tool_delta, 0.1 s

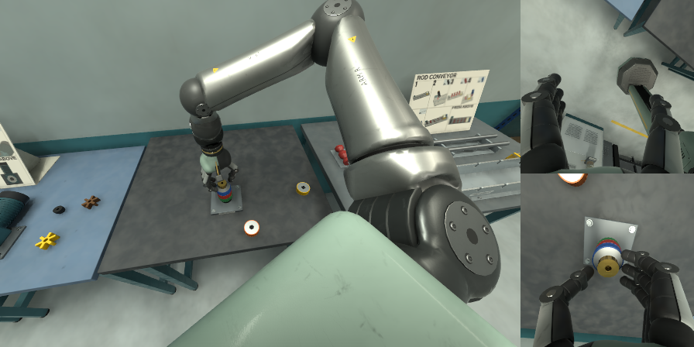R -133 485 371, 1 100 0, -93 1 -37, 41, tips 0 -29 145, 23 29 146, 0 30 146, -23 26 146. L -528 248 -103, 0 100 0, 81 0 59, 126, tips 0 76 145, 23 -74 147, 0 -74 147, -23 -74 147. Base. Head -36 50. Camera 601, 0 77 64, 100 0 0

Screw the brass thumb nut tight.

R500504500500500446499t500500500i500499500m500498500r500501500 L500500500500500500500 B500500500
